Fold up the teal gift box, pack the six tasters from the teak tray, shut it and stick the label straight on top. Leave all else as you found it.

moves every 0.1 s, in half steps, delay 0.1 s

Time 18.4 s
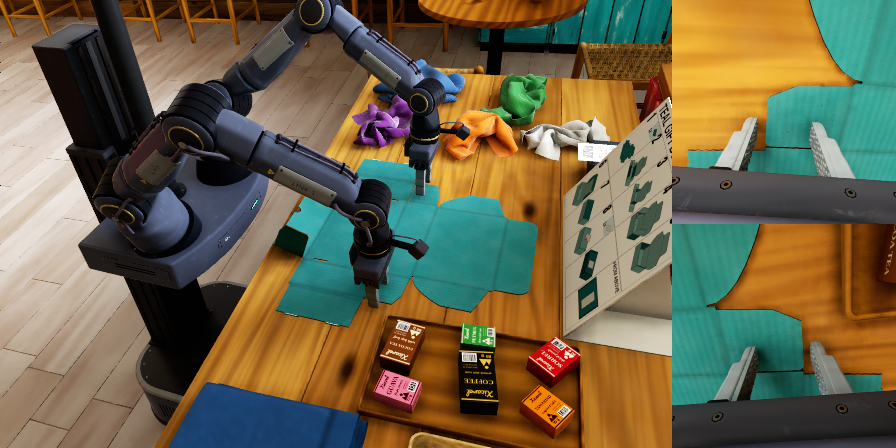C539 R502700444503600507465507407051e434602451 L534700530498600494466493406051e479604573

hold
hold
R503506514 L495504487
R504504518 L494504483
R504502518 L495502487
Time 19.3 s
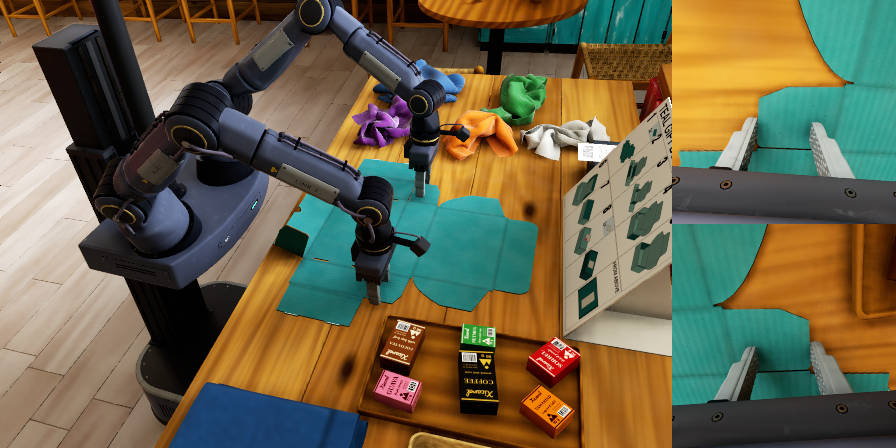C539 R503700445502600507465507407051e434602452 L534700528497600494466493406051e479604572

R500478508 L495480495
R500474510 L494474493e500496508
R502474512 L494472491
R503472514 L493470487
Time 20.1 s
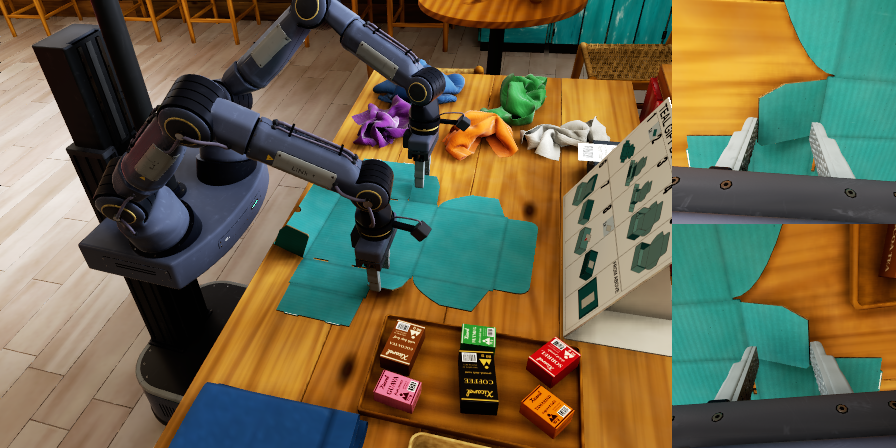C539 R503693447503600508465509407050e432599453 L533693527497600492465492407050e477601574

R494528489507500496500 L502524512491500504500
R494518493 L499516506
R497506496502500500500
hold
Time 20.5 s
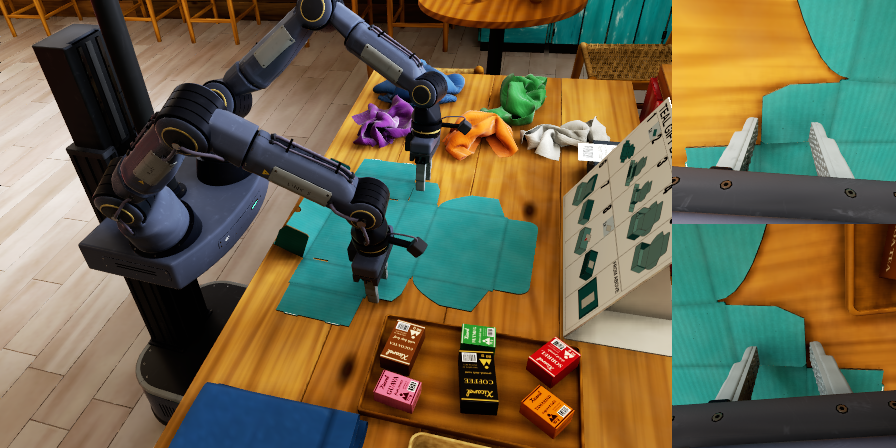C539 R502698444505599512465513407049e432601449 L534697529495599487465486407050e479604577

hold
R500504500502500500500 L498506500498498500500
R500512500504500497500 L498512498496498501500
R503510505 L495510495
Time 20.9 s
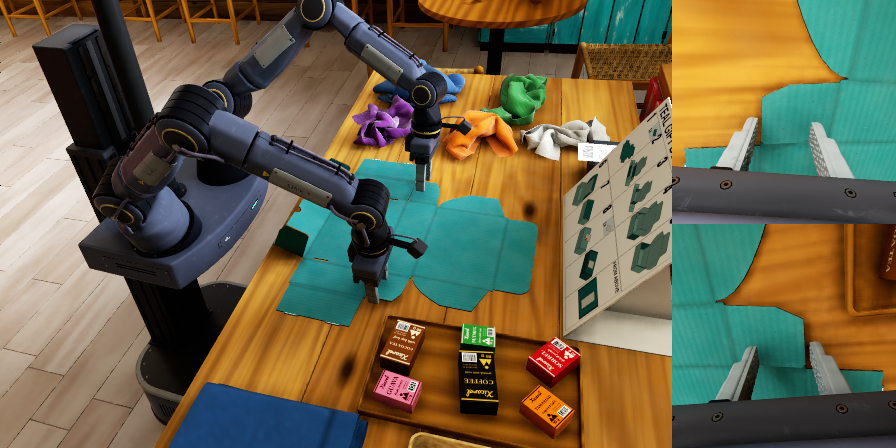C539 R502698444505599513465514407049e432601448 L534698529495599487466486407050e480604577

R502500512502500500500 L494502491
R505492513504498499500 L494492491496500501500
R502484508507498496500 L494484493492500502500
R502476508513500495500 L496474491486500503500
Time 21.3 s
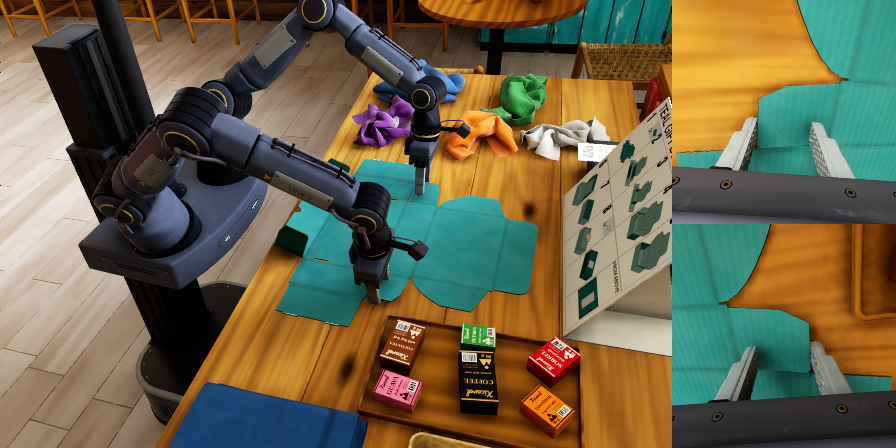C539 R503699445505599515466516407050e432602448 L533699528494599485466484407051e480604577

R500470510519500494500 L496470489481502506500
R503466516521500492500 L493468487477502509500
R504464520523500491500 L490468484477500509500
R506468527517500492500 L489472478483500506500
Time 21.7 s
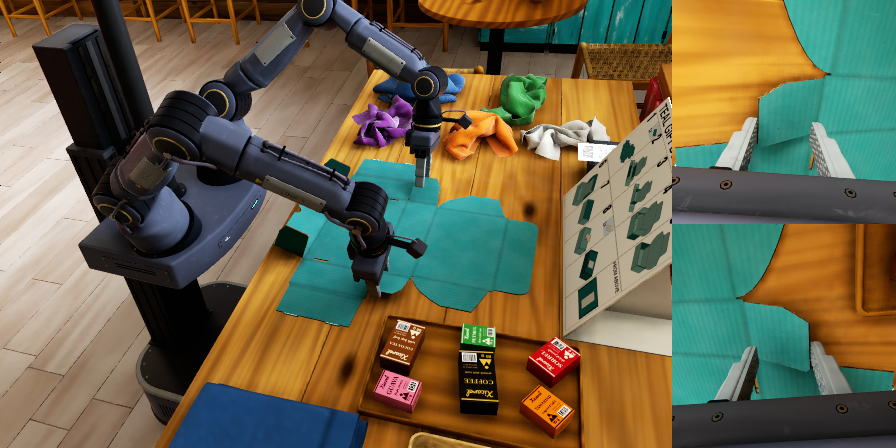C539 R503693446510596526467528410051e429601444 L533693527491596474467472410051e480604582

R509472533511500496500 L486476470
R509476535 L485478468
R511480532 L487478466
R513480540498500500500 L483478457
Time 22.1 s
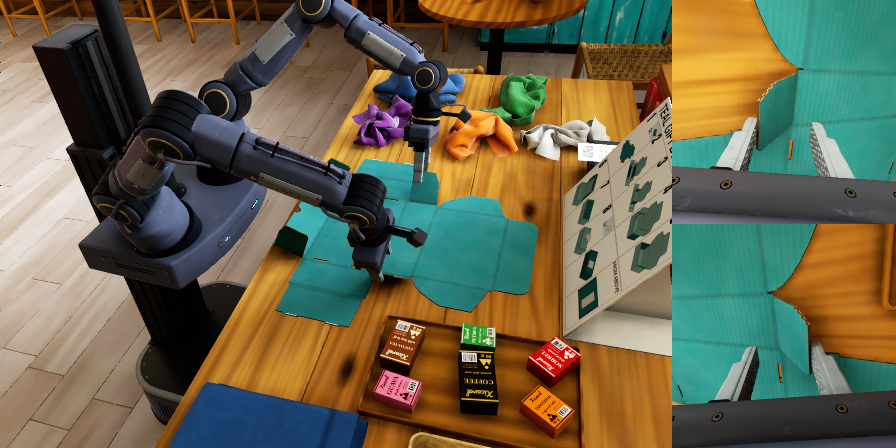C539 R505688452513593533467536412050e427600444 L531688522488594467468465412050e479603583

R514484548 L479484449502500500500
R518492557498500500500 L477492439
R521504559 L479502439
R520520555 L480518445
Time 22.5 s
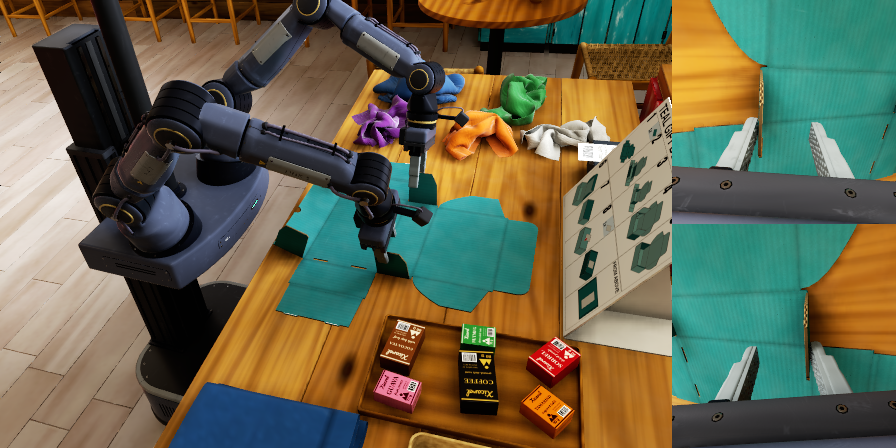C539 R508685461512594532467534412050e429599449 L527685512488594468467466412050e478602577

R515530544 L485530458
R509536533 L488538470
R505536525 L490538480
R504534518 L491532488
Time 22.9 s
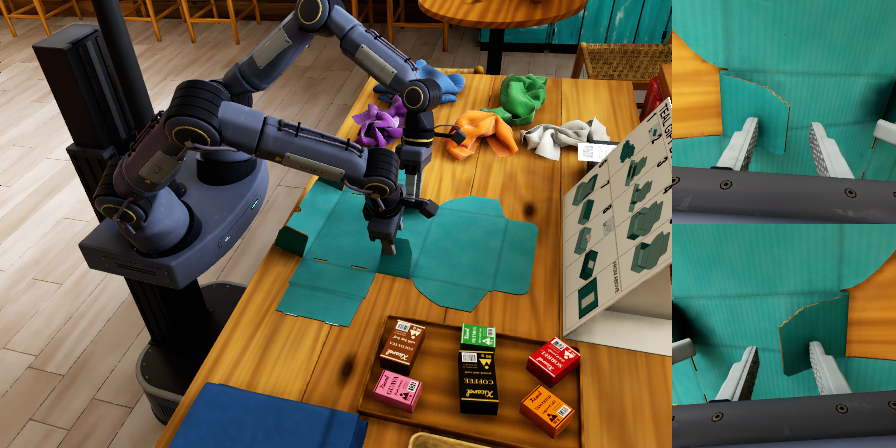C539 R512690471512594532467534412049e434601453 L524691502488594468467466412050e480604571

R503530514 L492528493
R501516506 L495516497
hold
hold
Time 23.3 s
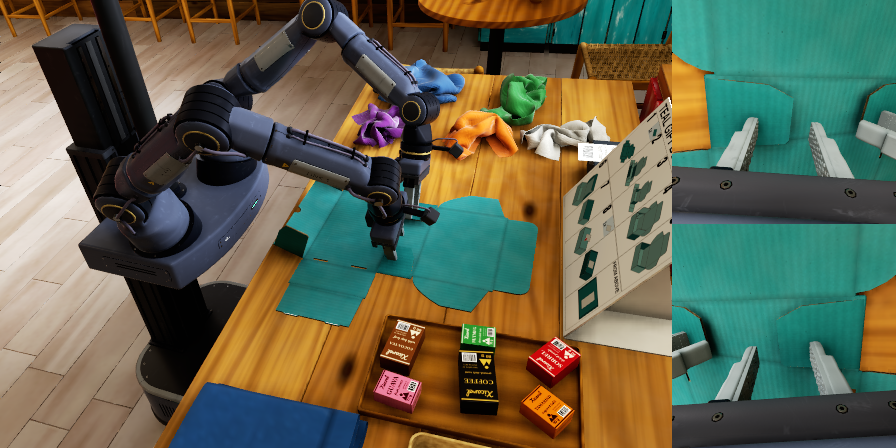C539 R513696474512594532467534412049e437604453 L523696500489594468467466412050e481606569

R494476489500500500500 L502476510500500500500
R488450472496500501500 L510450527504500499500
R477436441487500505500 L520432555513500495500
R471436420477500509500 L525432579523502491500
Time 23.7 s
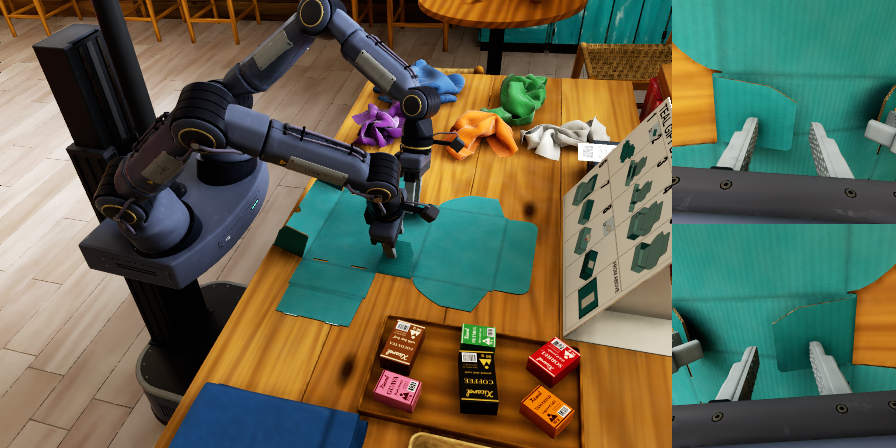C539 R512692471512594531467533412049e435601453 L524692502489595469467467411050e479604571

R471430429470498510500 L522426573530504488500
R473424448468492511500 L513422554532508487500
R473446467477480505500 L502448540520520490500
R473480471488468501503 L498482539509532494503
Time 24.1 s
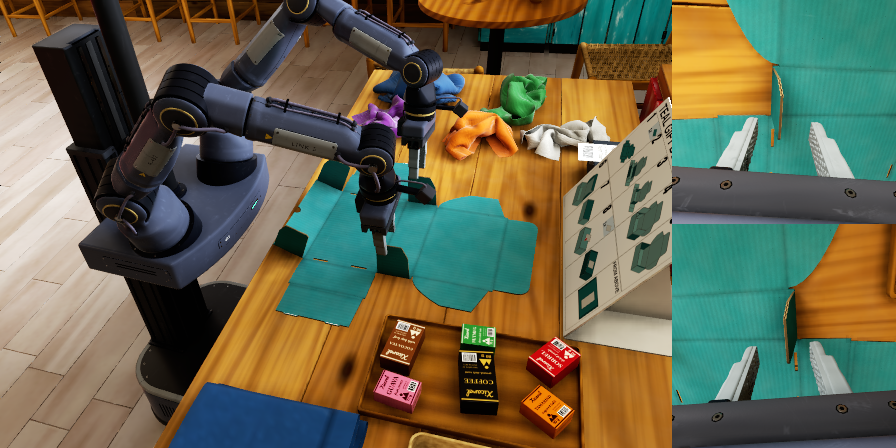C539 R506677457505599512468513406049e429595456 L529677516496599488463487408050e473597571

R470500474496464499500 L496502540503536495500
R470502474496462499500 L496504540501538496500
R468502472496462499500 L495504542501538496495
R468504474498462498494 L495504542502538498494
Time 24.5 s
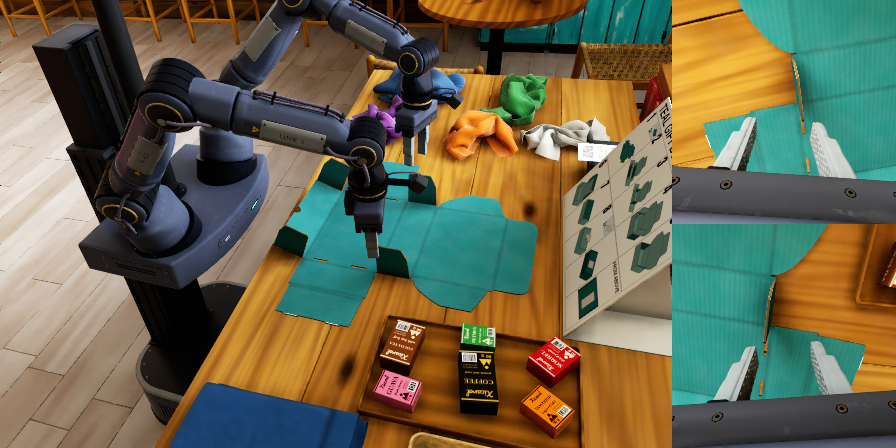C539 R501675451503600507492507401052e425592454 L529675525498600493441493420053e471594576

R470502476498462498500 L494504538502538498500
R470502476498462498493 L494504538502538498500
R468504476498462498500 L494502538501538496500
R467506470498462498500 L495502542501538496500
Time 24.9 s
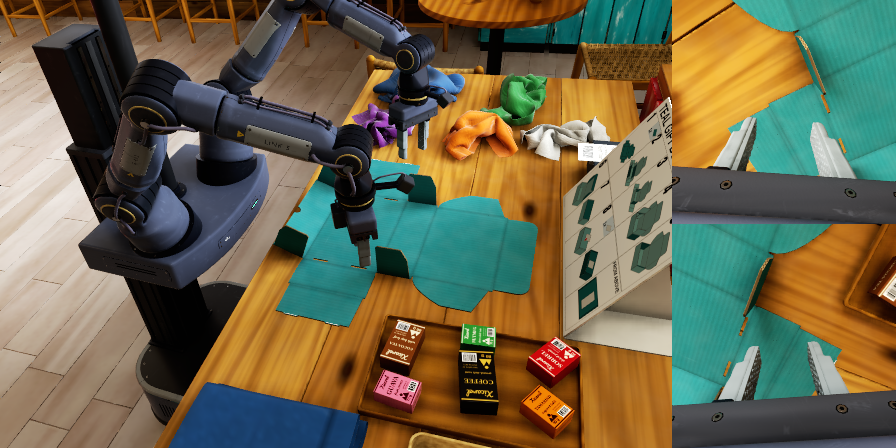C539 R495676446502600506520505402045e420591450 L528676533498600494421495439053e470593582

R468504472498462498500 L493502542502538498500e496502531
R468504474496460499500 L494504540502538498490
R470504474496462499503 L492504540502538498496
R472504473498462500500 L492504540502538498500
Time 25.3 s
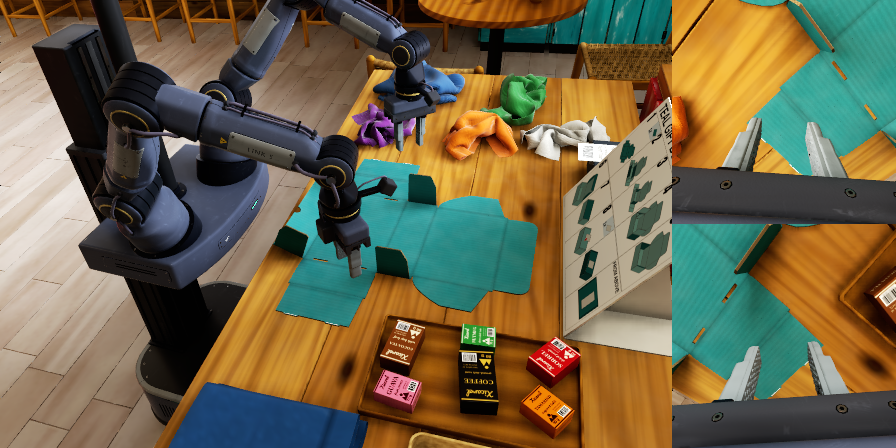C539 R488677440502600504547503412045e415590447 L527677541499600496407497464043e468593589

R470504472498462500500 L493504542502538498500
R470506474498464498497 L494504540502538500500
R470504474498462498500 L495502542502538500500
R470502474498462500493 L494502540502538498503
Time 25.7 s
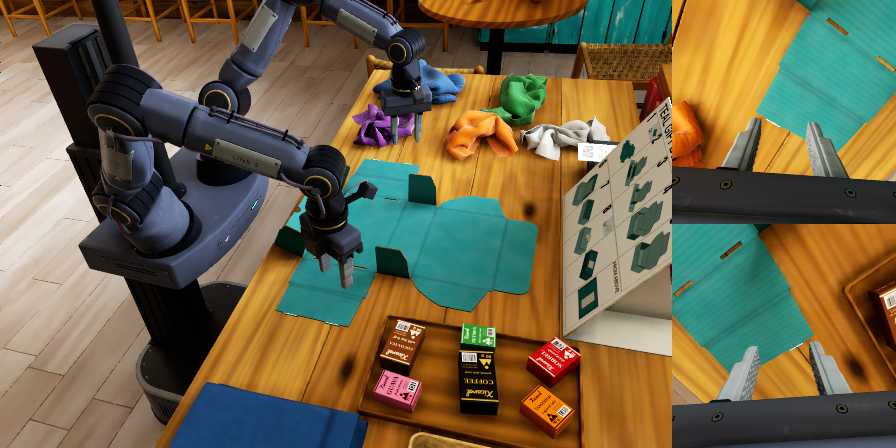C539 R482678434501600503569501428048e410589444 L526678550499600497400499491044e466592594

R470502474498462500500 L496502540502538498500
R470504474498462500500 L496504542502538500494
R468508474498462500500 L495508542502538500500
R468516476498464500500 L494516538502536498500
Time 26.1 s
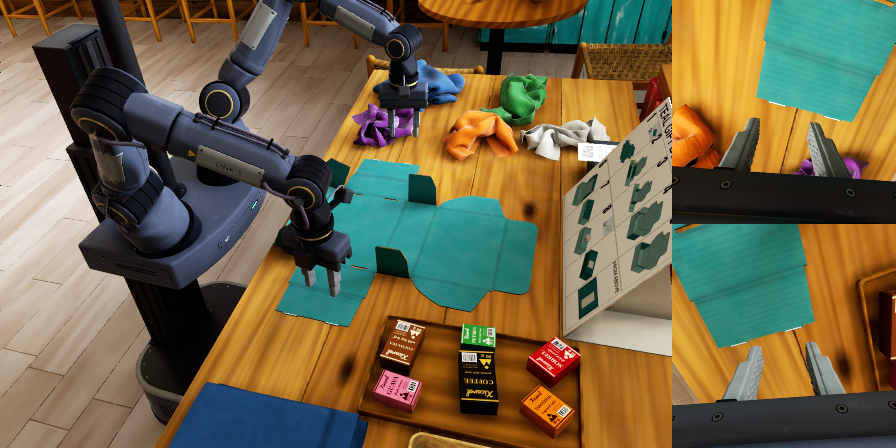C539 R476679428501600502587500451041e405589441 L525679559499600498402500520047e464591599

R475544477498470500500 L495546534502530498500
R481574479498476500500 L496574528502522500500
R488580490 L499580515502512500500
R492564502500496498500 L499566504
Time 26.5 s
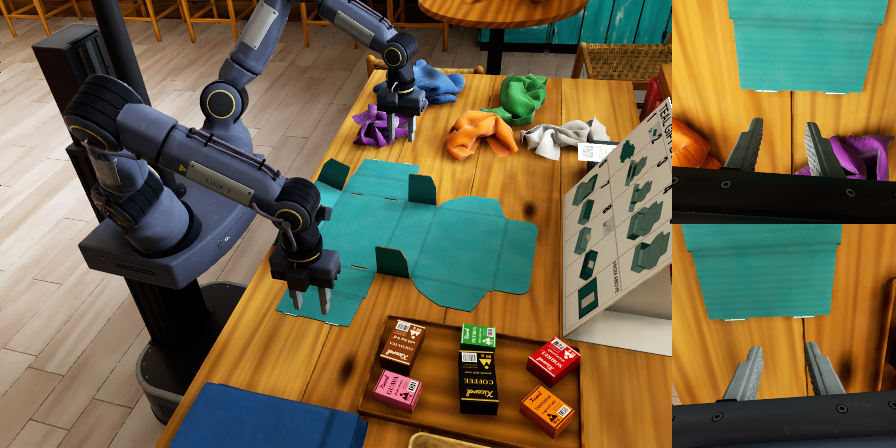C539 R471689423500600501596500472041e405591437 L524688566500600500409500541041e465594602

R497536505 L498536500
L498512500500500500500
hold
hold
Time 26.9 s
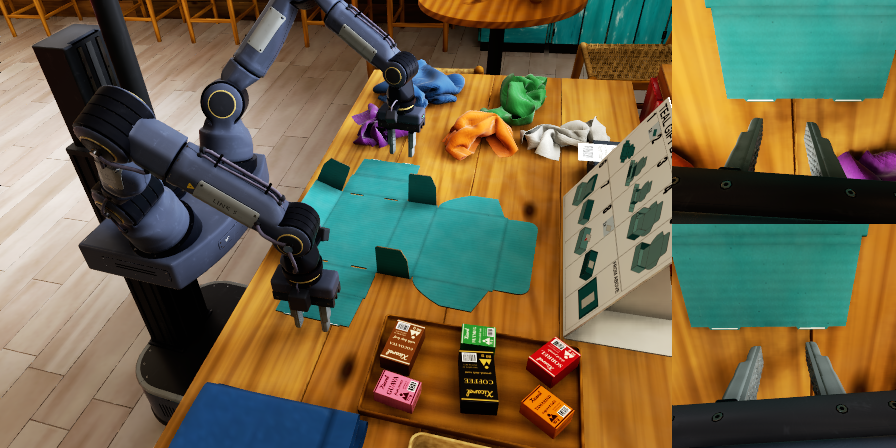C539 R471698423501600500596500473041e407593435 L524698566500600500410500543041e468597602

R498498500
hold
L500496500
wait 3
R500512500 L498512498
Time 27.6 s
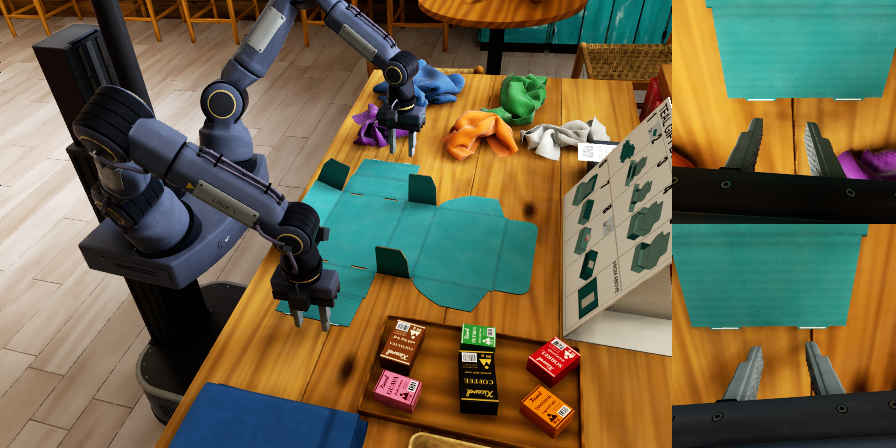C539 R471698423501600500596500473041e407593436 L525697566500600500410500543041e468597602

R502522502 L497522495
R506520509498500502500 L496520489
R507510515498500500500 L492510483
R508504521499498496500 L490502484497500496500
